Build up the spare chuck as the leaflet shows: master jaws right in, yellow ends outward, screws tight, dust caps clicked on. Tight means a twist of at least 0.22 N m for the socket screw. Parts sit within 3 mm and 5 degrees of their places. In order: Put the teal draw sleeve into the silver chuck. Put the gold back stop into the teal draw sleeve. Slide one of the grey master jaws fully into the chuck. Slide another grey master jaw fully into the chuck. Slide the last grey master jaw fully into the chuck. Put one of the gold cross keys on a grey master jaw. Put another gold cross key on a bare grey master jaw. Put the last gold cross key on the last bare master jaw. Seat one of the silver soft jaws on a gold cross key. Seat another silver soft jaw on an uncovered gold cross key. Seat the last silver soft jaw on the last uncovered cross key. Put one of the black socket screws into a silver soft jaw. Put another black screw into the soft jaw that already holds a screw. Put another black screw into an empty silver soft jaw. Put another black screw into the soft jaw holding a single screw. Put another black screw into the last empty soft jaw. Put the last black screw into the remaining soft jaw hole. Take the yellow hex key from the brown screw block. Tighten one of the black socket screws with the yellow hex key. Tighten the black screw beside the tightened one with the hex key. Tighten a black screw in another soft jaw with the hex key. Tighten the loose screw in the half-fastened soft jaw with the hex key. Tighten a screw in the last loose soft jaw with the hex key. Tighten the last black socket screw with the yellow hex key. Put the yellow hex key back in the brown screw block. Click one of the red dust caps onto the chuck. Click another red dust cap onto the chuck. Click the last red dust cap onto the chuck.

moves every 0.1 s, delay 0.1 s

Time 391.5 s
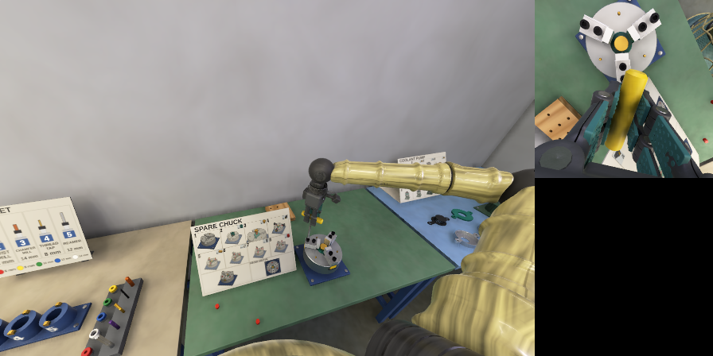C534 R547637381500600500440500420020e655563330

hold
R500501499
R499503500
R499505500
R499505500
R499504500500501500500
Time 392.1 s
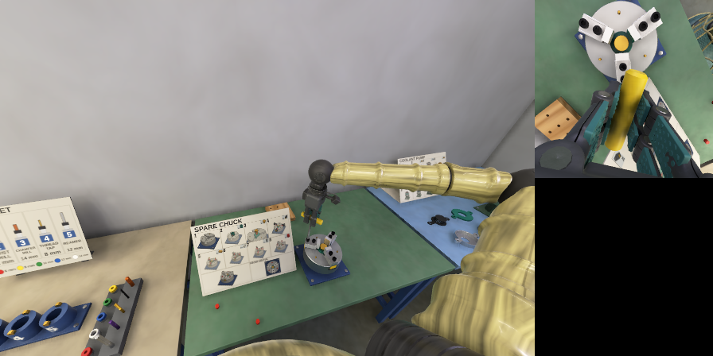C534 R547638382500600500441500420020e655564330

R500503500
R500502499500515499500
R500502499500536499500e501503500
R501502500500548499500
R501503500500552500500
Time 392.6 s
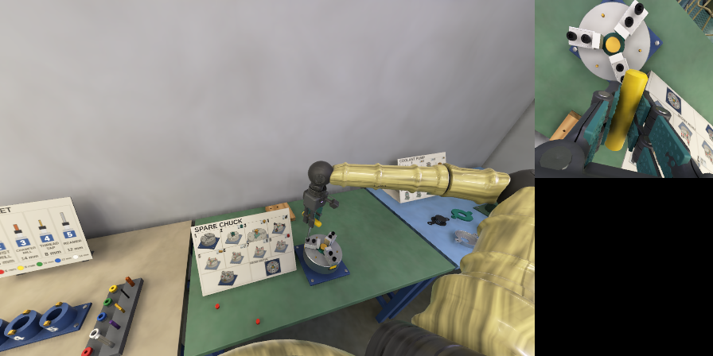C534 R547640382500600501417500445020e655564331

R501503500499553500500
R500502499499553500500
R500503499499553500500
R500503498499552500500
R501503498500552500500
